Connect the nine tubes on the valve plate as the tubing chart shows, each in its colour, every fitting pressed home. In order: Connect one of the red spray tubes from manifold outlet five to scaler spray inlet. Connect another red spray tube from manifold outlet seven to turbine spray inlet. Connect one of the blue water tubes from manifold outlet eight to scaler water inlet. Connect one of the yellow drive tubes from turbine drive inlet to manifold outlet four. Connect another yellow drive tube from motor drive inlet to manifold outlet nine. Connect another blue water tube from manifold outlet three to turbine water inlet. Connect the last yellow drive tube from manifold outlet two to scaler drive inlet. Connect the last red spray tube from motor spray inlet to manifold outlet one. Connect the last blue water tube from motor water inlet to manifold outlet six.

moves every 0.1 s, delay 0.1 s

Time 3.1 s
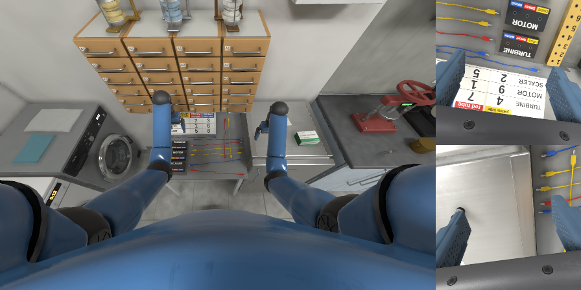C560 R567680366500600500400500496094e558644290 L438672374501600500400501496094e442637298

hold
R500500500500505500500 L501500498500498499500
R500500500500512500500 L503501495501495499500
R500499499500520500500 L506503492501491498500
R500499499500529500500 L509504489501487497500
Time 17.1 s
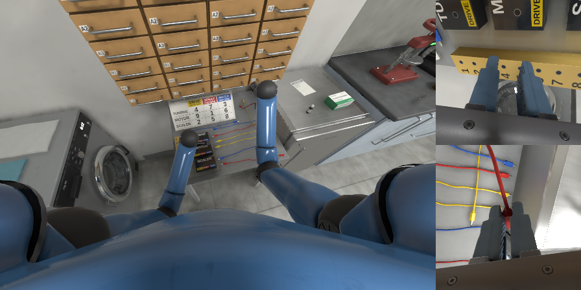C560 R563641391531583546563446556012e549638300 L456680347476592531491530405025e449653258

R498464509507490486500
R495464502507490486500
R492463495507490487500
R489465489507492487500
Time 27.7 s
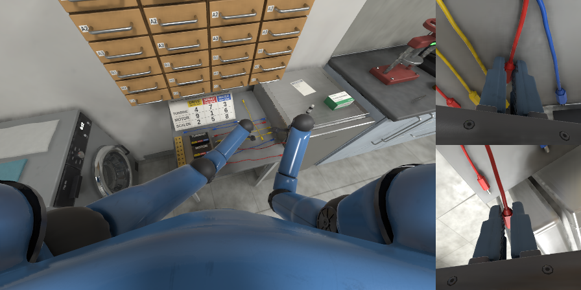C560 R595672353519596518507480598012e561650273 L517698360473596506482501402012e485626296

L502487500
L501491500
hold
hold
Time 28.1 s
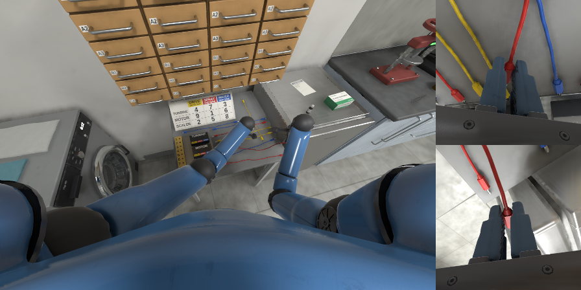C559 R595672353519596518507480598012e561650274 L518694360473596506482501402012e485627296

hold
R493501498500499503500 L494498498500498497500
R485503496500499506500 L488495497499497493500
R475506494499499510500 L481493496498496489500
R467509494499499513500 L476490495498495487500
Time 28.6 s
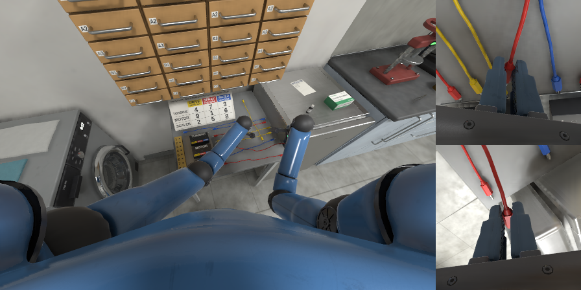C560 R590673352513597518507481598012e560651272 L514692360480598504485501401012e478633293

R464510494500499514500 L471489495498494485500
R462509493500498516500 L470488496498493483500
R460508494499498516500 L470489496499493483500
R460506495499498516500 L471490495499494483500
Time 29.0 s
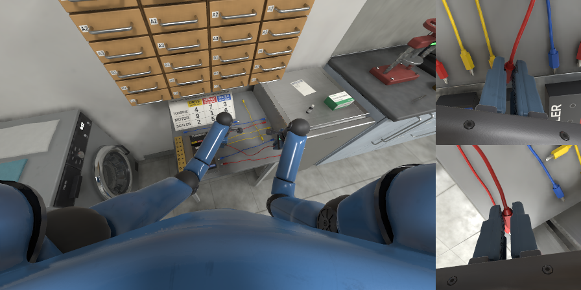C560 R577677349494598518509483598012e559652269 L504688358501600501493501400012e467640288

R459505494499498516500 L472492495499494483500
R458503492499498516500 L473494495500493483500
R457500491498497516500 L474497493501493483500
R456499491498496517500 L475497492501493483500
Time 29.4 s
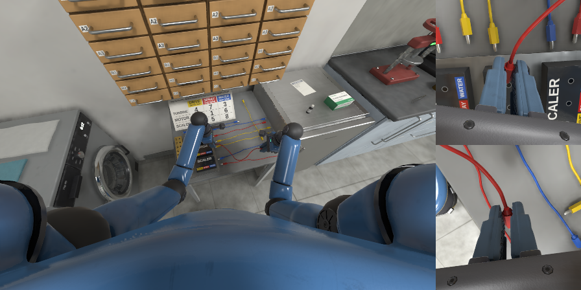C560 R556679346467593515510487599012e556653264 L490684355530595503505501400012e452647278

R455499491498496517500 L475498493501494483500
R455499491498496516500 L475498494502494483500
R455499491498496516500 L475497494503493483500
R456498491498496516500 L475497495503493484500
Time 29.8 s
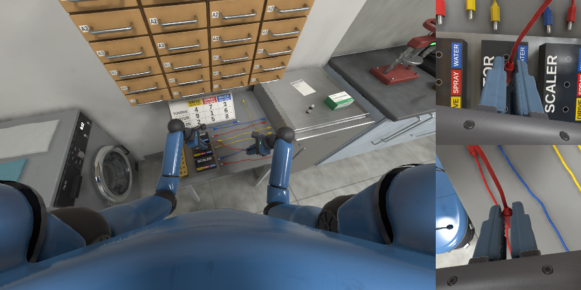C560 R538679343447584510506492599012e555653261 L480683353550586508514501401012e446650271

R456498491498496516500 L475497495503494484500
R456498492498497516500 L475496494504494483500
R455499491498497516500 L475496493504494484500
R454500490498496516500 L475496494504493484500
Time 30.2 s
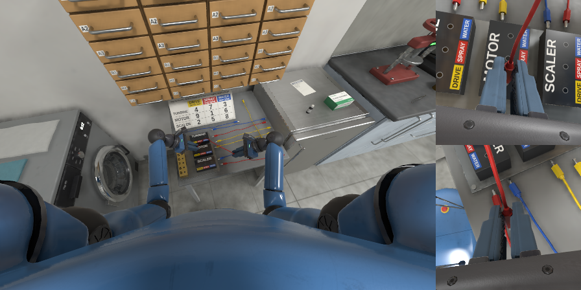C560 R516678339426567503502497600012e553654257 L467681350571567520526501403012e441652261

R455500490498496516500 L476496494505493484500
R456498491499496515500 L476496494505494484500
R459498492499497514500 L477496494505494485500
R463499493499497514500 L478496495505494487500
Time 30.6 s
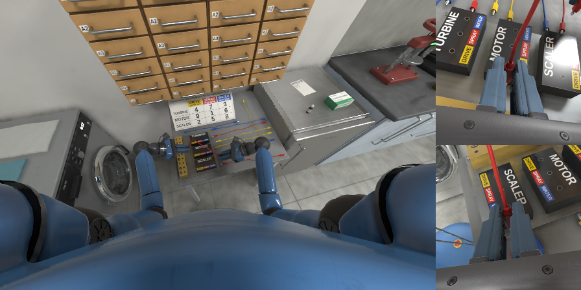C559 R499678335414551497496499600012e552654256 L458680348582549530534501406012e439653257

R469499494499498512500 L481497495505495489500
R474500495499498510500 L484499496504496491500
R481506496500498507500 L489505498503498493500
R489511498500499504500 L494511499502499496500
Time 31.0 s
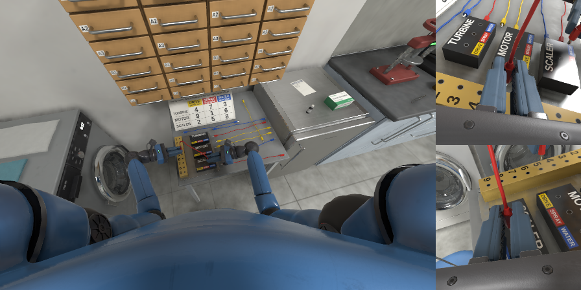C559 R483678332406533492492500600012e551654257 L448679346586530540542501409012e438653255

R495511499 L497512499
R499509500 L499510500
R501505500 L500506500
hold
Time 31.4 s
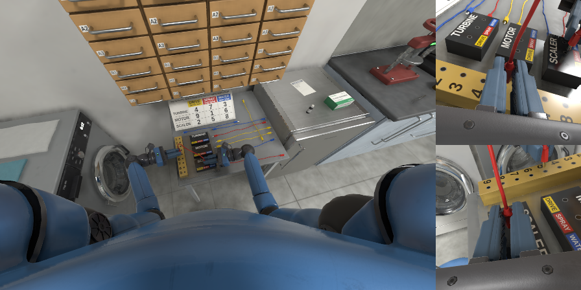C560 R481682331405531492492500600012e551654258 L447683345587527541543501410012e438653256

hold
hold
R501503501 L501501501500500499500
R502505501 L502503502500500498500
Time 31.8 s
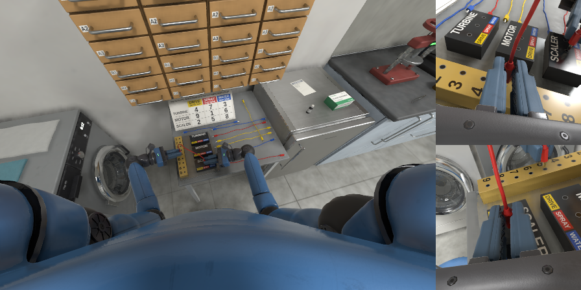C560 R481683331405531492492500600012e551654258 L447684345587527541543501410012e438653256

R501505501 L501504502
R500505501 L500505500
R500503500
hold
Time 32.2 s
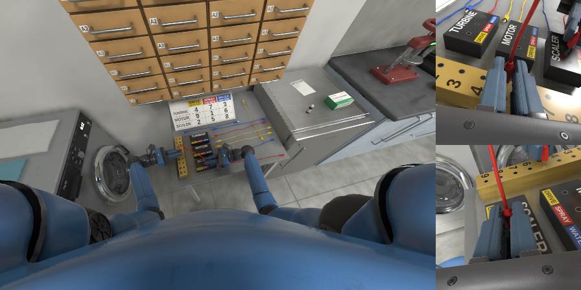C559 R482685332405531492491500600012e550654259 L448686346587526541543500410012e437653257

L500501501500500500500
hold
R500502501
R500503501 L500502501
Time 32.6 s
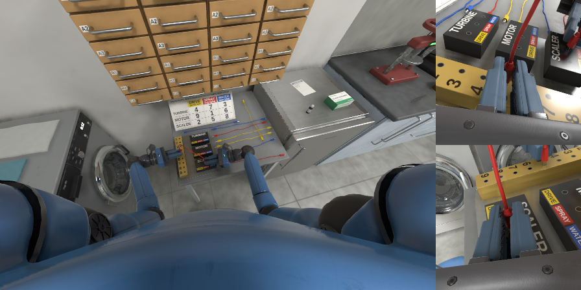C559 R482685332405531492492500600012e551654259 L448686346588525541542500409012e437653257

R500504501 L500504501
R500506501 L499507501
R500508501 L499509501
R500511500 L500511501
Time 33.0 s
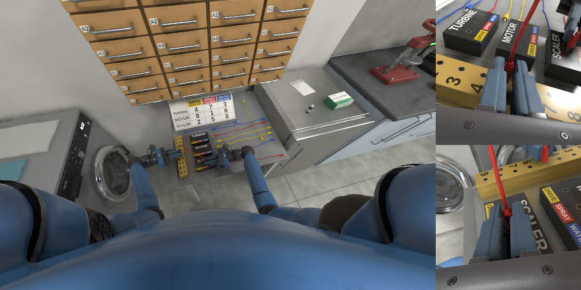C559 R482686332405530492491500600012e550654260 L448687346588525541542500409012e436653258

R500514500 L500513501499499501500
R500511500 L500511501
R500510500 L500510501
R500506500 L500506501
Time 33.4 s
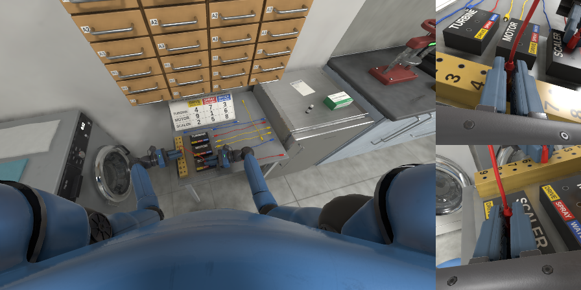C559 R481688333404528492492499600012e550653261 L447688347588523542543501410012e436653260

R500502500 L500501501
L499501501
hold
L499502501
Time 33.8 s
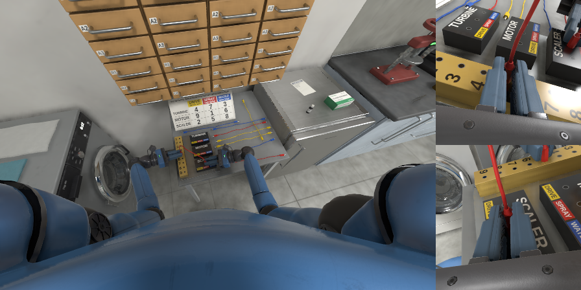C559 R482687332405530492492500600012e551653259 L448688346588525541543500410012e437653257

hold
hold
R500502500500500499515 L499502501500500500514
R500502500500500499505 L499502501500500500505
hold
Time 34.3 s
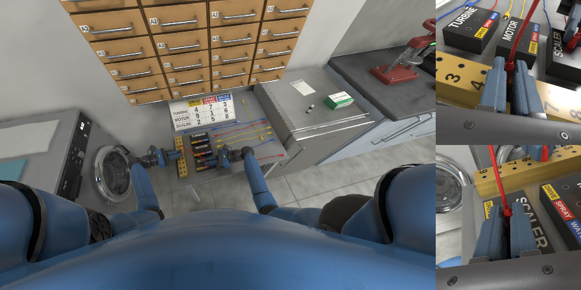C559 R482687332405530492492500600012e550653259 L448688346588524541542500409012e436653258

hold
hold
hold
hold
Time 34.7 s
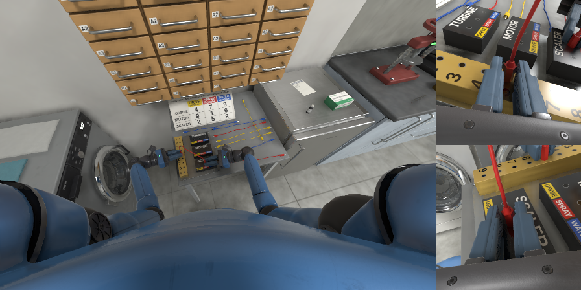C559 R482688332405531492492500600017e551653259 L448688346588524541542500409017e436653258

hold
R509497501 L492498496
R519493502 L484495493499500502500
R527491505500499495500 L482493498498501506500
R531492509501498489507 L485492505496503510507
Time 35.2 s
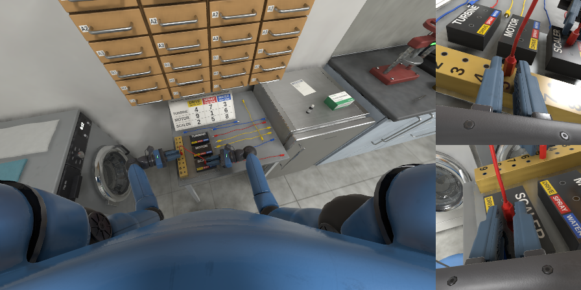C560 R486686332405531492492500600017e551654258 L444687344587526541543500410017e436653257

R532493512501498485500 L491492512494505513500
R531495513501498483500 L496493516493505515500
R530498514501498483500 L500494516493505516500
R530500513501498483500 L504494515493505516500
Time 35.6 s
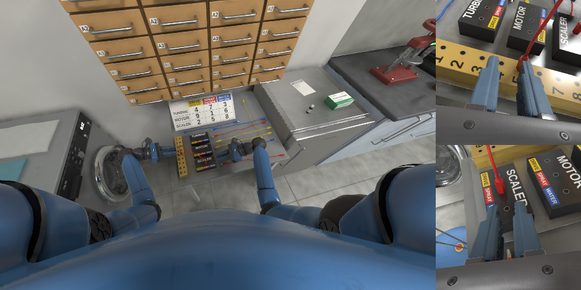C559 R500683337414550491489500599017e552653262 L439684349583545533537500407024e433651263

R530500513501499482500 L508493512493505516500
R530500513501499482500 L511493510494505517500
R530501514501499482500 L513494508494505517500
R529503516502499483500 L515494507494505516500
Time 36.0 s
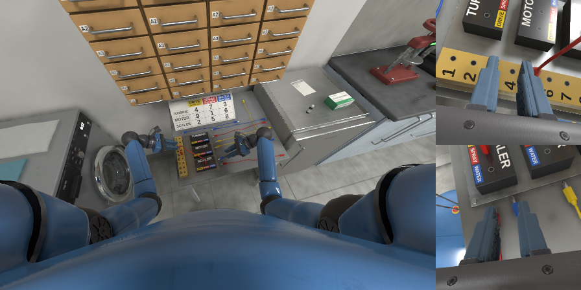C559 R515683343433573490488502599024e553651271 L443681355568570520529499404024e434649272

R528503515502500483500 L515493505495505516500
R526503513502501484500 L514493504496505516500
R521502511502501487500 L512495502496504513500
R515503508501500490500 L509497502497503509500
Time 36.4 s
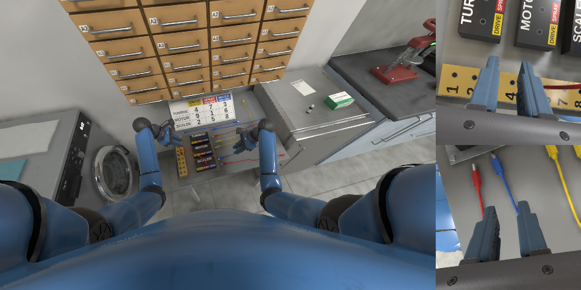C560 R527684349452587492489502599024e553650276 L450678357550586510522498403024e437647278

R507502504501500494500 L505498501
R502500501
L499500500500500500500
hold
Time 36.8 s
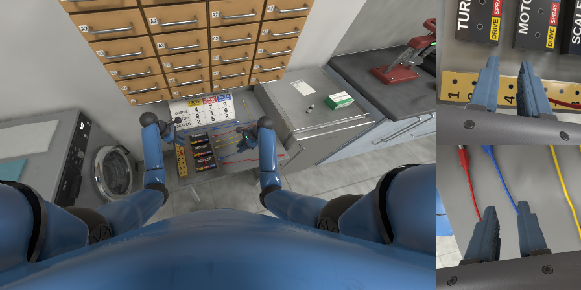C560 R530685351459591493489502599024e553650277 L451678357546589507521497402024e438647279

B500499500
B503493504
B507481511
B512469519
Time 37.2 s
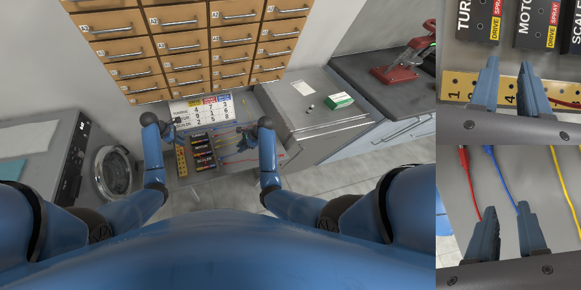C559 R530685351459591494489502599024e554650277 L452678358546589507521497402024e439647279

L504500501 B517458526
B520451531
B522446534
B523445534
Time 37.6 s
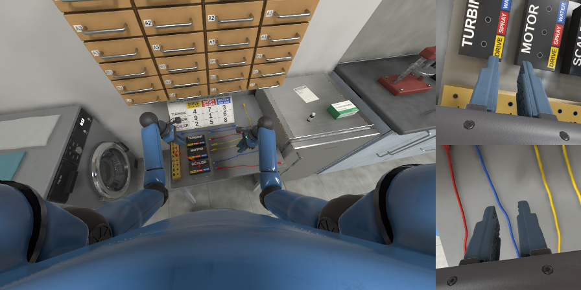C559 R530685351459591494489502599024e553650277 L451678358546589507521497402024e438647279

B522447533
B519453530
B515462525
B511472518
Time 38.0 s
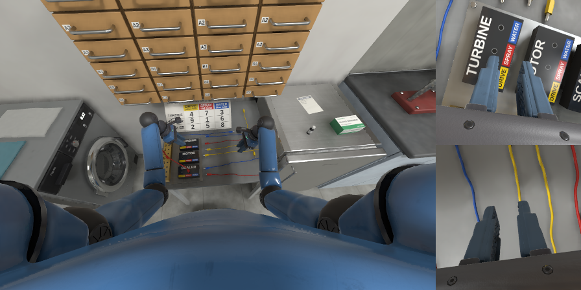C560 R529685351458591493489502599024e552650276 L451678357545589507521497402024e437647278

B506484510
hold
hold
hold
